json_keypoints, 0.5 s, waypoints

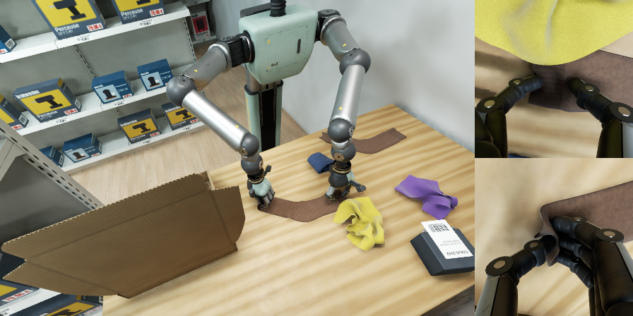R 564 -326 17, 11 9 -99, 76 63 14, 1, tips 0 -7 142, 23 6 145, 0 12 146, -23 7 145. L 674 -39 18, 21 4 -98, 8 -100 -3, 28, tips 0 25 143, 23 -100 131, 0 -20 145, -23 -100 131. Base. Camera 983 -493 805, -65 15 -74, 35 93 -12
{"right": {"points": [551.2, -336.8, 135.7, 556.6, -332.7, 15.4, 572.4, -319.5, 18.4], "thumb": [0.0, -6.7, 142.3], "index": [23.0, 6.2, 144.6], "middle": [0.0, 11.8, 146.1], "ring": [-23.0, 6.5, 144.7]}, "left": {"points": [649.1, -44.3, 135.2, 675.8, -62.9, 17.3, 672.1, -15.6, 18.6], "thumb": [0.0, 24.7, 143.5], "index": [23.0, -100.1, 131.3], "middle": [0.0, -20.5, 145.0], "ring": [-23.0, -99.9, 131.4]}, "base": [0.0, 0.0, 0.000]}

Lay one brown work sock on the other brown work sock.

{"right": {"points": [551.8, -336.6, 134.5, 557.1, -332.4, 14.2, 572.6, -319.5, 17.1], "thumb": [0.0, -2.0, 140.2], "index": [23.0, 5.7, 144.5], "middle": [0.0, 5.7, 144.0], "ring": [-23.0, 6.3, 145.0]}, "left": {"points": [649.2, -50.7, 128.2, 674.0, -51.7, 10.4, 672.2, -31.8, 11.5], "thumb": [0.0, 11.6, 141.4], "index": [23.0, -88.2, 139.9], "middle": [0.0, -4.6, 140.9], "ring": [-23.0, -88.6, 140.0]}}
